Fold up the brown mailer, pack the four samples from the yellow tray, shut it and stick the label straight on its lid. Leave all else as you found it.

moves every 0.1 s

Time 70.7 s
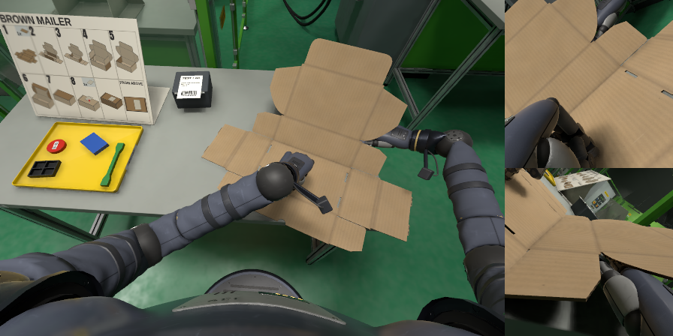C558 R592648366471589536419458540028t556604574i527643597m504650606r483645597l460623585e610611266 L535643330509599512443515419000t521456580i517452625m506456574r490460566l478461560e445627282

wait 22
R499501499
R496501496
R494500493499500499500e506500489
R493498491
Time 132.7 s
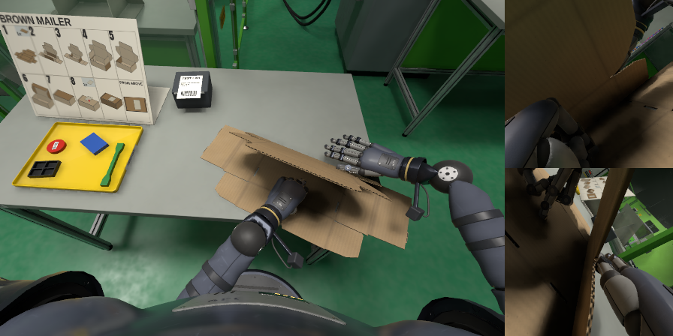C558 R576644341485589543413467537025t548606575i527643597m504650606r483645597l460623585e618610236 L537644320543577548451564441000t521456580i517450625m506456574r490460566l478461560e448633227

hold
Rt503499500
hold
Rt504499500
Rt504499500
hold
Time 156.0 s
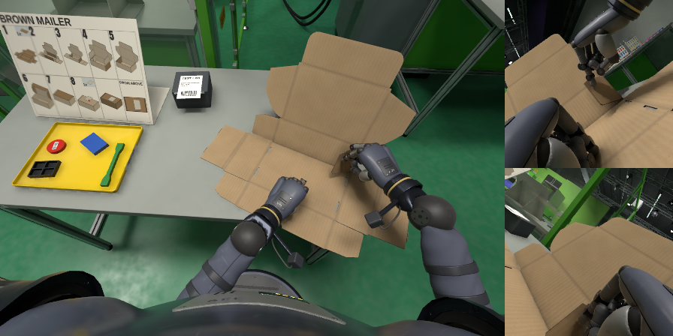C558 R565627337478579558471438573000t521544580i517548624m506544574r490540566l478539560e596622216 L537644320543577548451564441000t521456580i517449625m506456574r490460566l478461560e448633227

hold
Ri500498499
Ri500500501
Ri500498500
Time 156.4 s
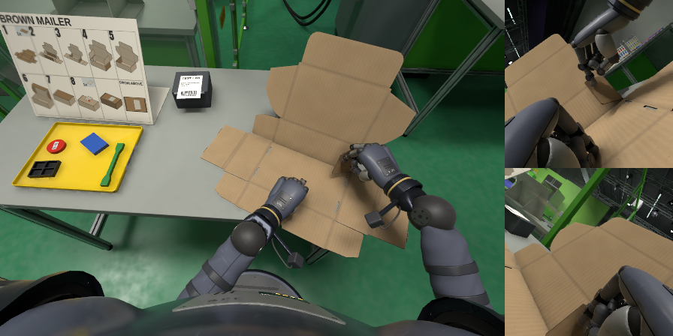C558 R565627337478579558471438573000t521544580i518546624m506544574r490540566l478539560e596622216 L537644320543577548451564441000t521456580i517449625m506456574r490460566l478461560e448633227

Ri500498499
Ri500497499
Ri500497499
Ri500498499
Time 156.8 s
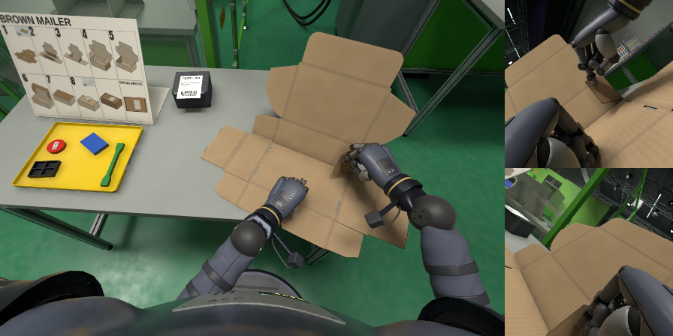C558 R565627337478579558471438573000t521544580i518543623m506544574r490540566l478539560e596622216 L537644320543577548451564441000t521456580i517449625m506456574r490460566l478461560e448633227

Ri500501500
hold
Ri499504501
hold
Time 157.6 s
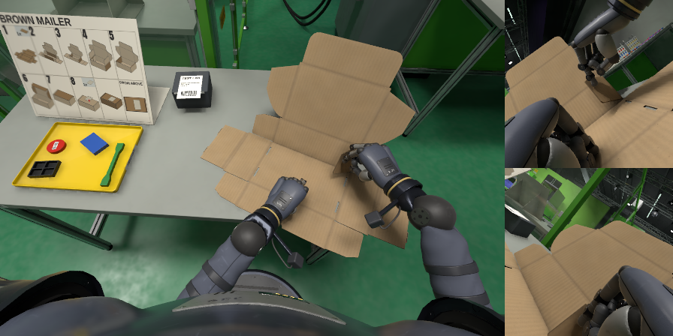C558 R565627337478579558471438573000t521544580i518545623m506544574r490540566l478539560e596622216 L537644320543577548451564441000t521456580i517449625m506456574r490460566l478461560e448633227

Ri500499500
Ri500498499
Ri501497499
Ri501496498
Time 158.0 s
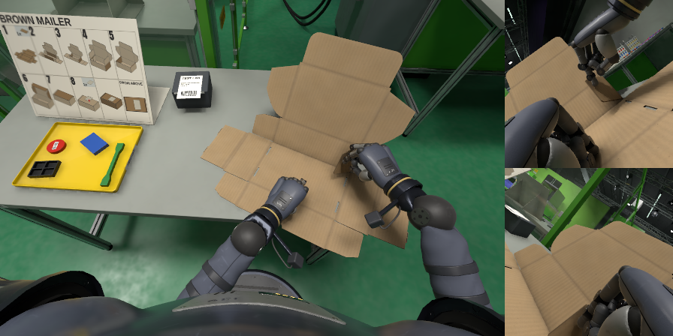C558 R565627337478579558471438573000t521544580i518542622m506544574r490540566l478539560e596622216 L537644320543577548451564441000t521456580i517449625m506456574r490460566l478461560e448633227

Li499500500
hold
Li500500499
Li500502499
hold
L500510502i500501499
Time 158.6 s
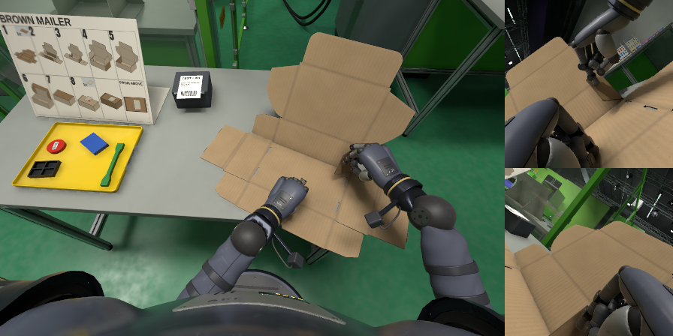C558 R565627337478579558471438573000t521544580i519540621m506544574r490540566l478539560e596622216 L537644320543577548451564441000t521456580i517450625m506456574r490460566l478461560e448633227

hold
L500510501i500499500
hold
hold
hold
hold
hold
Ri499500500
hold
Li499499500
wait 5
Li499498500
hold
hold
R501500497
R503498491501498501500
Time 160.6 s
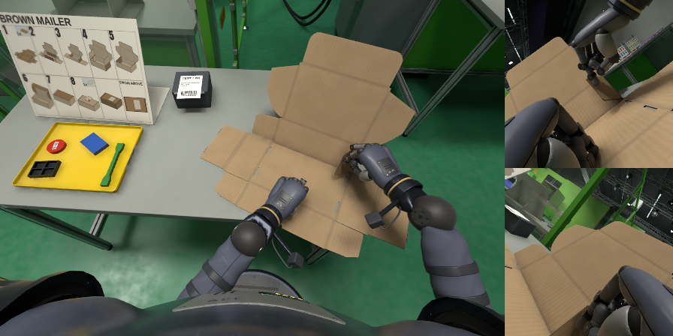C558 R565627336478579558471438573000t521544580i519540621m506544574r490540566l478539560e596622215 L537644320543577548451564441000t521456580i517449625m506456574r490460566l478461560e449633227

R505497484503496502500
R506497478505495502500i499503502
R506498478505496502500i499507503
R505500482504497502500i499507503e531464484
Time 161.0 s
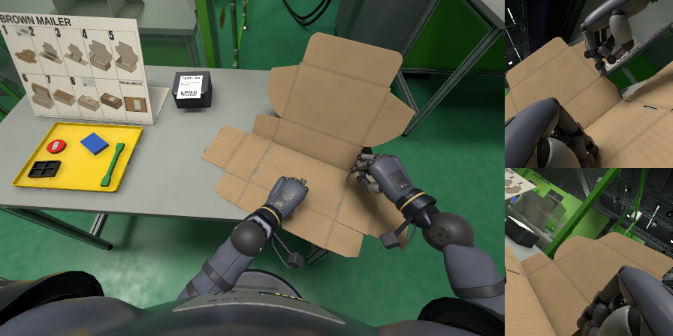C558 R567625327472574561469433567000t521544580i518544623m506544574r490540566l478539560e609609206 L537644320543577548451564441000t521456580i517449625m506456574r490460566l478461560e448633227

R504501485503498502500e525468489 L500509502
R506503484502499502500i500502501e502485482
R507503479503499502500
R505502477505498502500 L500510501
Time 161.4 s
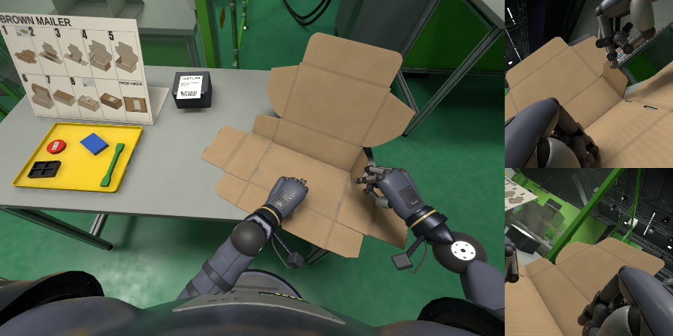C558 R569626319469571563469429564000t521544580i518547624m506544574r490540566l478539560e608604197 L536644320543577548451564441000t521456580i517450625m506456574r490460566l478461560e448633227

R503501481505498502500
R502502488 L500509502
hold
R501502500500500501500 L500510502
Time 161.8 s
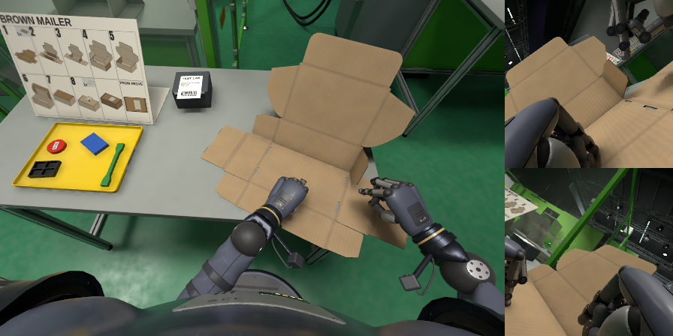C558 R570626313467567566470426560000t521544580i518547624m506544574r490540566l478539560e595608189 L537644320543577548451564441000t521456580i517449625m506456574r490460566l478461560e448633227

Li500499500
hold
Rt500500501i499502501
Rt500499513i498514503m500500508r500499503
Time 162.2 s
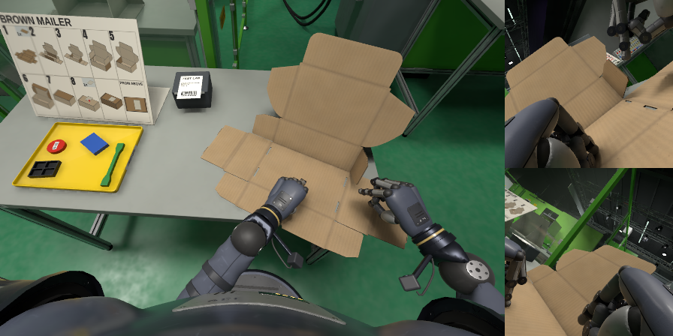C558 R570626313466567566470425560000t521544580i518548625m506544574r490540566l478539560e594609189 L537644320543577548451564441000t521456580i517449625m506456574r490460566l478461560e448633227

Rt498485535i499531504m499509528r500497519l501497510
Rt495458543i501548502m498536547r498519546l499506534
Rt495447530i503544499m498560541r497552552l495535548
Rt497459511i503528497m499555523r497567535l494564533
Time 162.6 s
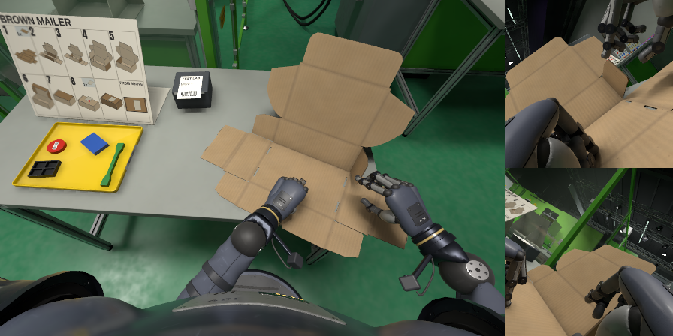C558 R570626313466567566470425560055t516511625i518589628m505573621r488555611l477543593e594609189 L537644320543577548451564441000t521456580i517449625m506456574r490460566l478461560e448633227

Rt499479499i502517496m500526506r499551511l495560510
Rt500491498i502508497m500511499r500521499
Rm500504499r500508499l500512495
Rl500504498
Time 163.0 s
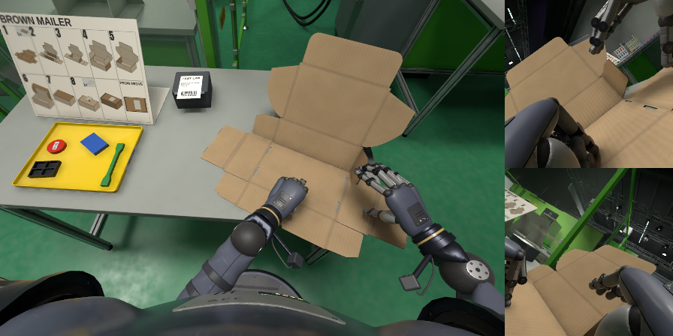C558 R570626313466567566470425560096t516489623i520603625m504605626r487604622l472603603e594609189 L537644320543577548451564441000t521456580i517449625m506456574r490460566l478461560e448633227

Rr500503500
hold
R500501500t500501500i500503499m500499500r500498500l500499500 L500508502i500500499
R497501497 L500503502
R492501494501500500500t499504501i501500500m500496500r500496500l500498501e491499492 L500496502
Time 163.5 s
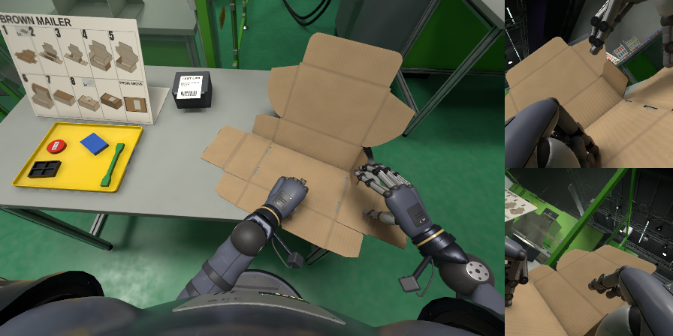C558 R569626312466567566470425560096t516489623i521602625m504606625r487606622l472603603e593609188 L536644320542577547450564441000t521456580i517450625m506456574r490460566l478461560e448633227

R487501489503500501500t499507502i500499500m500498500r500497500l500498501 L499490503499504502500
R483501484503500502500t500506501i500498500m500496500r500497500l500499501 L498487505499509502500
R482502483503500502500i500499499m500495500r500496500l500499501 L495489510498513503500i500498501
R482504483503499501500t500504500i500502499m500495500r500496500l500496502 L492494516497514504500
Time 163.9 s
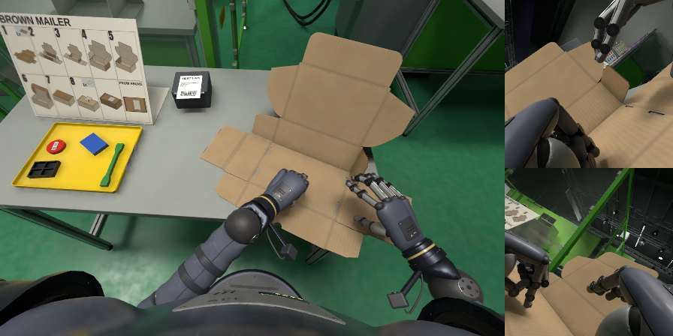C558 R562627306465563569472422556088t515495625i521596627m504601625r487602622l472602603e581609182 L536640322544580541442560446000t521456580i517453624m506456574r490460566l478461560e440635241

R482505484503499501500m500494500r500496500l500495503e472496486 L491496520497515504500i500499500
R482505484503500502500t500505500i500500498m500495500r500496500e477493487 L491497522497516504500
R481505484503500502500t500504500i500497498m500495500r500496500l500496502 L489498524497516504500
R481505484503500502500t500505501i500505499m500499501l501498501e478491488 L489499524497516504500
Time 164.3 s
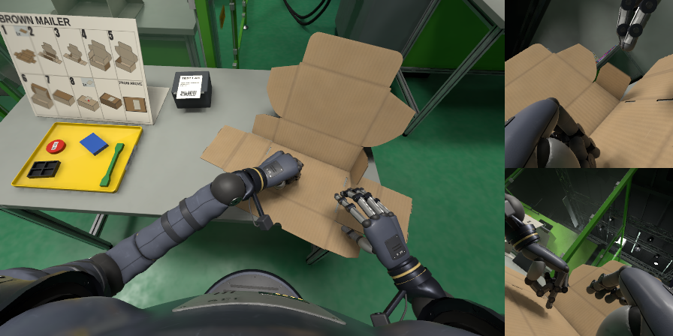C558 R554628298463559572473419552079t515500625i520594626m504595625r487596622l472597606e569606176 L532639331547584527427554459000t521456580i518454624m506456574r490460566l478461560e423628270

R482506483502500502500t500520500i500496501m500493500r500495500l501496502 L491499522498515504500i500498501
R482507482502499501500t500504500i500496499m500495500e481488489 L493499519498515504500
R482505483502500501500t500500499i500493499r500496500l500496502 L494500516498516504500
R483505483501501501500t500496499m500496500r500496500l500497501e484486489 L494500517499515504500
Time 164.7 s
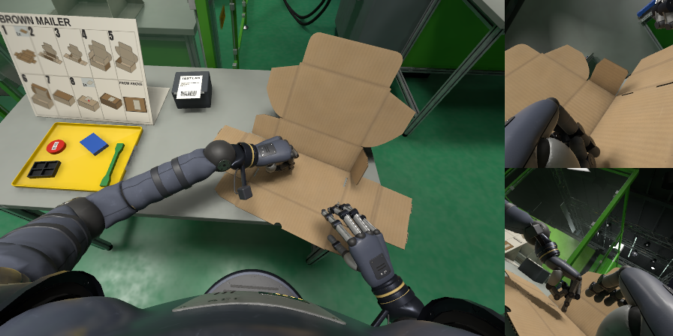C558 R546631291463556574475417550066t515509625i520589627m504589625r487592622l473593608e559601171 L528639339546588514416548476000t521456580i518453624m506456574r490460566l478461560e414612293

R482505484501501501500i501496499r500496500l500496501 L495501517499515504500
R483507485500501500500t500510500i500499501m500496500r500496500l500497501e486486491 L497501515499516504500
R486513488500501500500t500502500i500498500e490491495 L498501513499516504500
R491518492500501500500i500498499r500497500l499500499e498499499 L498502511499515504500
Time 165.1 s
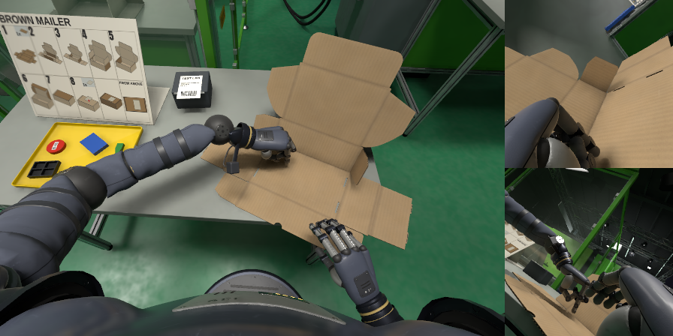C558 R539634285464555576477416550059t515512625i521589626m504585625r487587622l473586610e553596168 L527640345542591503409542496000t521456580i518452625m506456574r490460566l478461560e418603304

R496521499499500500500i500500499e509506503 L499503508500515504500
R499522503498498499500i500497500 L500505506500515504500
R500516507498497499500l499503499 L500507504500510502500
R500508509i500497500 L500510501500504501500
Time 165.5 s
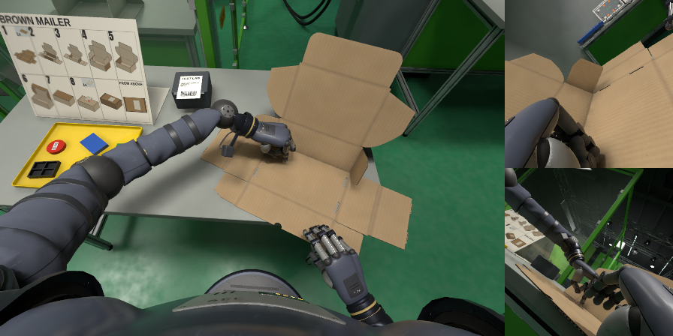C558 R538643285463556574475417551060t515510624i521586626m504585625r487585622l473583611e556600170 L526642348538592495409538514000t521456580i518452625m506456574r490460566l478461560e425602308

R500503506499499500500 L500507499
L500503499
Li499500500
L500501500
hold
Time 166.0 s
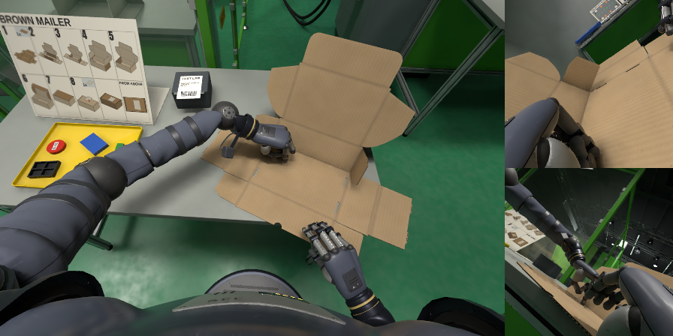C558 R538644287463557573475418551060t515510624i521584625m504585625r487585622l473584611e558602171 L526643348537593494409538515000t521456580i517452625m506456574r490460566l478461560e426602308

hold
R499499500
R499499499
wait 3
L500503500
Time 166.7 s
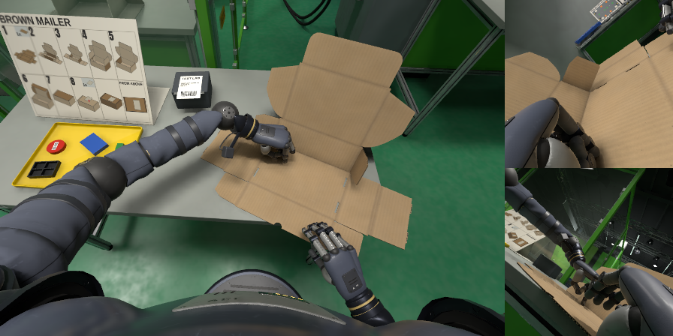C558 R538644287463557573475418551060t515510624i521584625m504585625r487585622l473584611e558601171 L526643348537593494409538515000t521456580i517452625m506456574r490460566l478461560e426602308

L500505500
L500506500
L500507500
L500508500
L500509500
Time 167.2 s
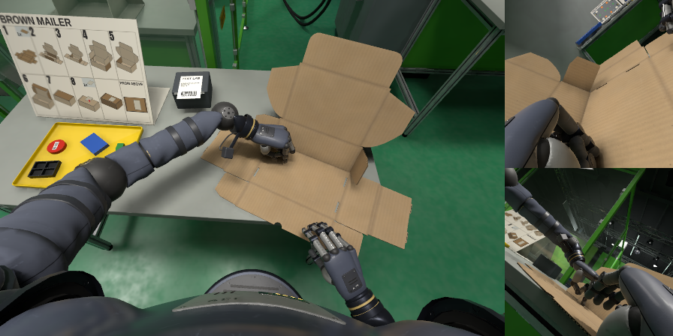C558 R538644287463557573475418551060t515510624i521584625m504585625r487585622l473584611e558601172 L526644348538592495409538515000t521456580i517452625m506456574r490460566l478461560e426603308

hold
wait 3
R500500509499500499500e516505504
R500500518498500499500e527510508
R500500521498499499500
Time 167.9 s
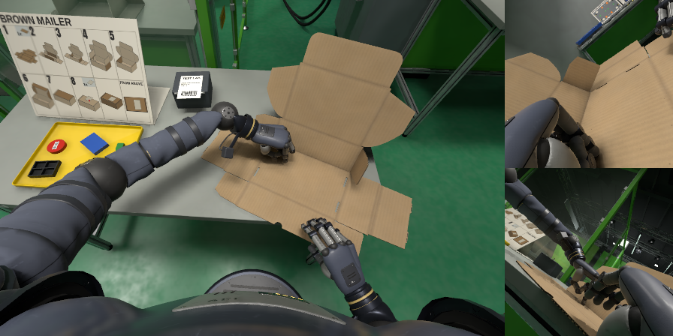C558 R538643291463558572474419552060t515510624i521584625m504585625r487585622l473584611e564603174 L526643348538592495409539515000t521456580i517452625m506456574r490460566l478461560e426603308

R499499519497499498500
R498493512497500498500 Li500501500
R499487506498500499500
R500484503498499499500
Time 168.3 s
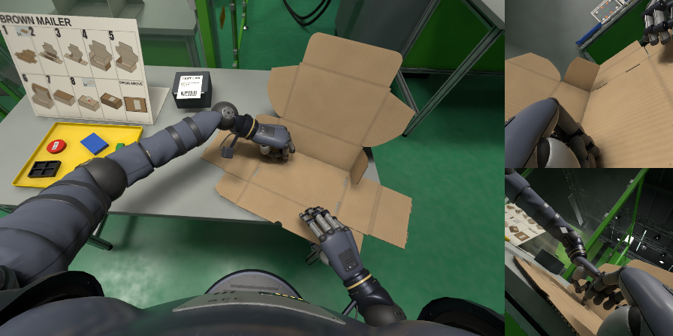C558 R537641296464562570471421555062t516507624i521584625m504585625r487585622l473584611e571605176 L526643348538592495409539515000t521456580i517452625m506456574r490460566l478461560e426603308

R500482504498498499500t499502500
R501481505t499503500
R502481506499499499500t499504500
R503482508498498499500t499506500 Li500503499
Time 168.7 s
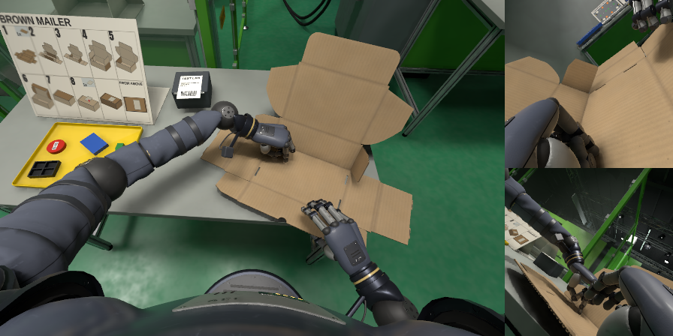C558 R537633297463564568469423556064t516505624i521584625m504585625r487585622l473584611e582603178 L526643348538592495409539515000t521456580i517450625m506456574r490460566l478461560e426602308

R504483511498498499500 L500511499499501502500
R505484512498498499500t498507501 Li501505498
R506486513t498508501 L500510499
R506488515499499499500t498508501 Li501505498
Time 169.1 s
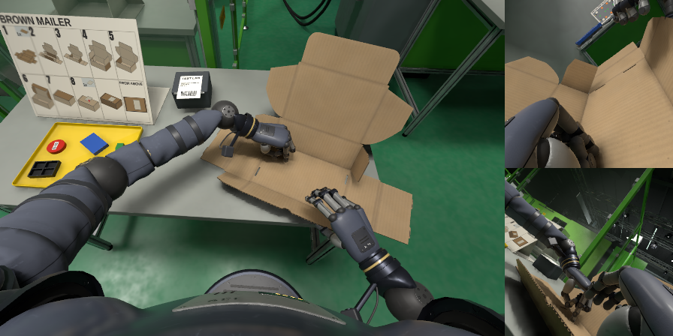C558 R539626301462566565467425557063t515507624i521584625m504585625r487585622l473584611e600601186 L526643348538592494409538515000t521456580i517450625m506456574r490460566l478461560e426602308

R506490516498498499500t498508500l500503499
R507492517498498498500t498508500l499504499 Li501508497
R507493518498498498500t498509500
R508495519l499504499 Li501509497
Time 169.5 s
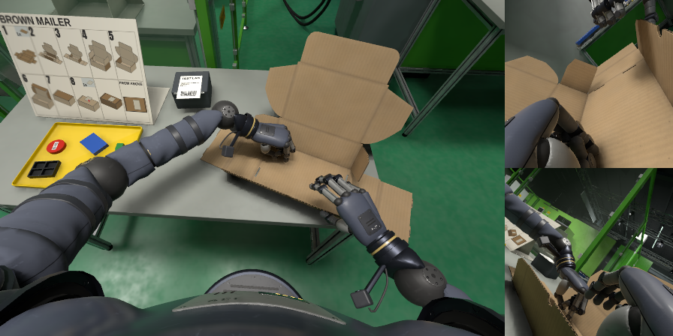C558 R542622307462568562464427558063t515507625i521584625m504585625r487585622l473585610e618597202 L526643349538592494409538515000t521456580i517450625m506456574r490460566l478461560e426602308

R508497519499499499500t498510499 L499510498
R509499519499499499500t498510499l500502499 Li501507498
R510501519499498498500t498510499 Li501508497
R510504519499498498500 Li501507498
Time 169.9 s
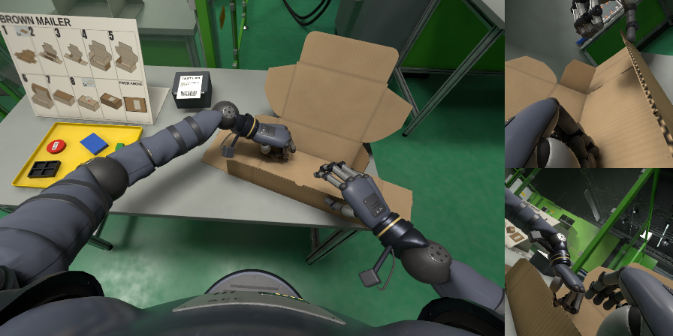C558 R545622314461570560462429559058t517511624i521584625m504585625r487585622l473585610e626593212 L526643349538592494409538515000t521456580i517451625m506456574r490460566l478461560e426603308

R509507518499499499500t496506499 L498510498i501506498
R506506512t496505500l499502499
R502503506500500499500t496503500l499503499 Li501506498
Rt495502500
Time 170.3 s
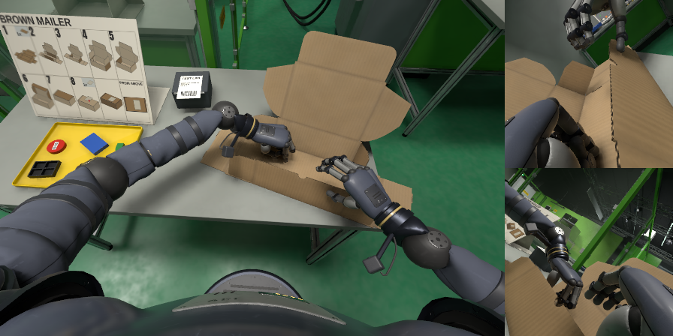C558 R547623318461571558461430560056t516514624i521584625m504585625r487585622l473583611e628592217 L526643349538592495409538515000t521456580i517451625m506456574r490460566l478461560e426603308

Rt495501500
R502502503t495500500 Li501507497
R502503505
R503505506500499499500t495499500 Li501508497
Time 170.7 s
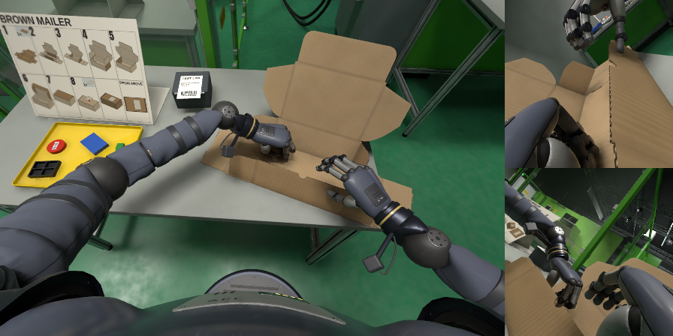C558 R548623319461571558461430559056t516513625i521584625m504585625r487585622l473584611e628592218 L526643349538592495409539515000t521456580i517450625m506456574r490460566l478461560e427603308

R504505507t495498499
R504506507
R504506507499500500500t495497499
R504506506t495496500 Li502509497
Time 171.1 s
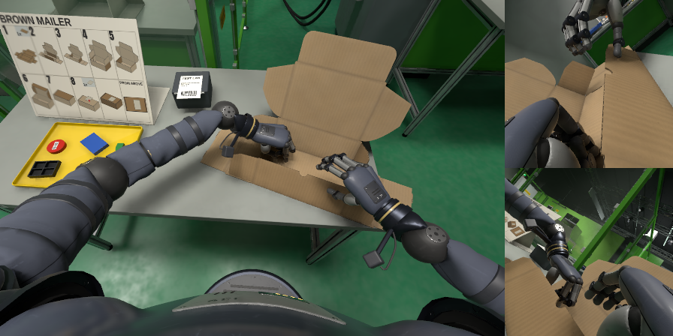C558 R548625321461572557460430560056t515513624i521584625m504585625r487585622l473584611e628593220 L526643349538592494409539515000t521456580i517451625m506456574r490460566l478461560e427603308

R504506506500500499500t495495500
R500500501500500500500t495494500 Li502510496
R499499498500500500500t495494500 Li501509497
Rt496495500 Li501507497
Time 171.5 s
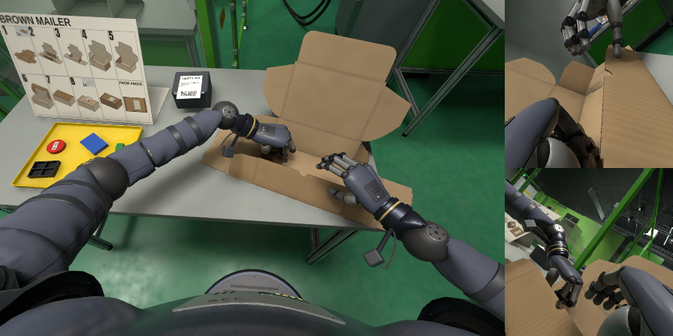C558 R548624320460572557460430560059t514510624i521584625m504585625r487585622l473584611e628592220 L526643349538592494409539515000t521456580i518453624m506456574r490460566l478461560e426603308

Rt497495500
Li501508497
Li501508497
Rt498497500
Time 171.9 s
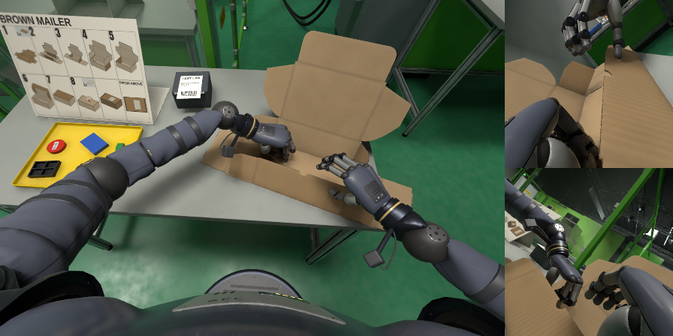C558 R548624320461572557460430560061t513509624i521584625m504585625r487585622l473584611e629592220 L526643349538592494409539515000t521456580i517451625m506456574r490460566l478461560e426603308

R502503502500500499500t499497500 Li502509497
R502503503
R501504503
R501504503
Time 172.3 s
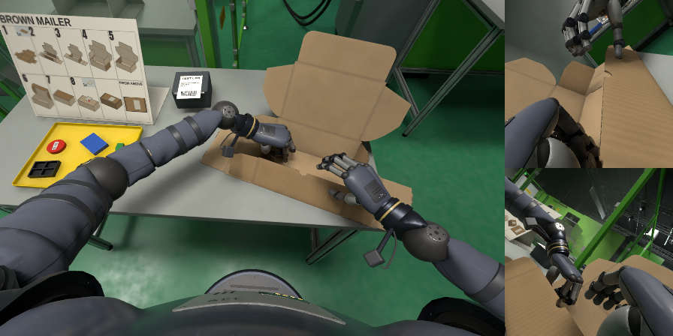C558 R549625321461572557460431560061t514509625i521584625m504585625r487585622l473584611e629592220 L526643349538592495409539515000t521456580i518452625m506456574r490460566l478461560e426603308

R501504503
R501504503t499497499l500503499
R501504503l499504499
R501504503
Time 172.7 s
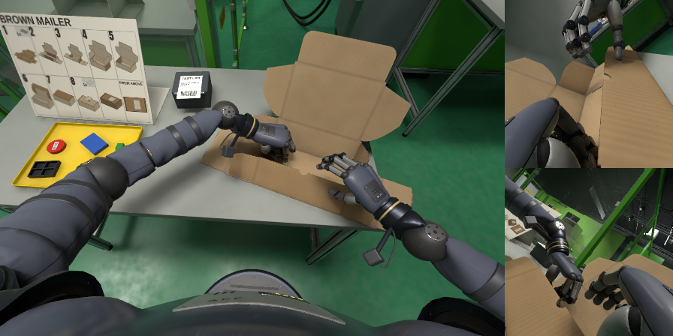C558 R549626321461572557460431560061t515509624i521584625m504585625r487585622l473584611e628593220 L526643349538592495409539515000t521456580i518452625m506456574r490460566l478461560e426603308

R501505503 Li501509496
R501505503
Rl500502499
Rt498497500l500501499 Li501510496
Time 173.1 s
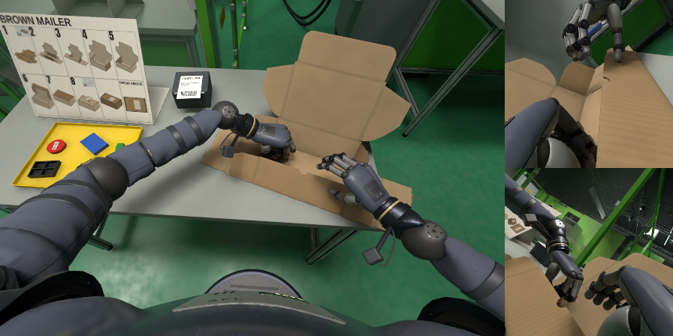C558 R549626322461572557459431560060t515509624i521584625m504585625r487585622l472586610e628593220 L526643349538592494409539515000t521456580i517451625m506456574r490460566l478461560e426603308

hold
Rt498497501 Li502511496
Rl499502499 Li501510496
hold
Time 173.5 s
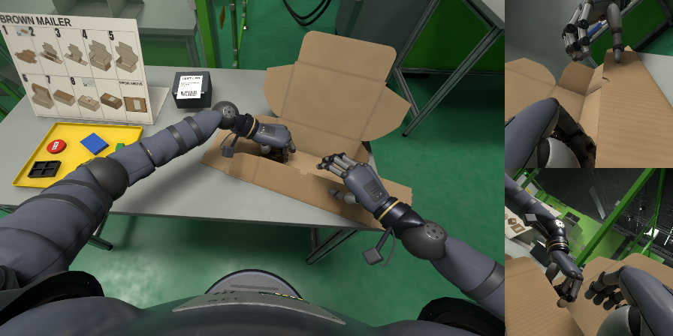C558 R549626322461572557460431560060t515510625i521584625m504585625r487585622l473584611e628593220 L526643349538592494409539515000t521456580i517452625m506456574r490460566l478461560e426603308

Rt499497500l499504499
Rl499504499
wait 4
Rt499496500
hold
hold
Rt499496499
hold
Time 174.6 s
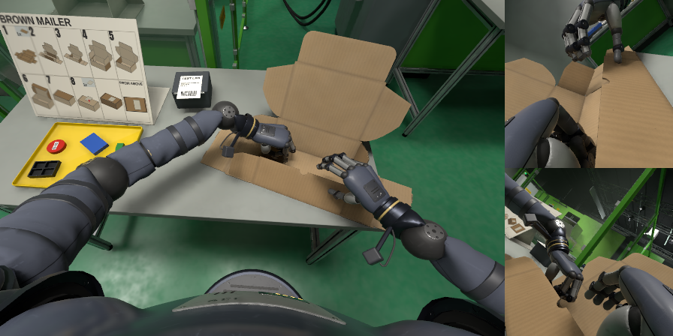C558 R549626322461572557459431560060t515509624i521584625m504585625r487585622l473585610e628593220 L526643349538592494409539515000t521456580i517452624m506456574r490460566l478461560e426603308

hold
Rt499497500
hold
Rl500502499 Li501509496
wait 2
Li502510496
